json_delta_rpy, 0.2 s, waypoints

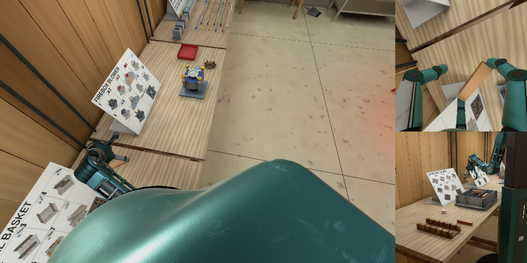R 542 47 161, 26 -7 -96, -93 24 -27, 95, tips 0 -39 153, 55 32 152, -56 33 152. Base. Camera 80 -46 856, 38 -35 -86, -67 -74 0

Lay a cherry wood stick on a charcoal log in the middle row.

{"arm": {"position": {"x": -74.4, "y": 19.4, "z": -4.5}, "rotation": {"roll": -0.4, "pitch": 0.0, "yaw": 11.7}, "grip": 0.55, "thumb": {"thumb_x": 0.0, "thumb_y": -0.3, "thumb_z": -0.1}, "index": {"index_x": -9.8, "index_y": -5.3, "index_z": 0.2}, "middle": {"middle_x": 9.4, "middle_y": -5.2, "middle_z": 0.5}}, "base": {"forward": 0.8, "left": 0.0, "turn_left": 0.0}}
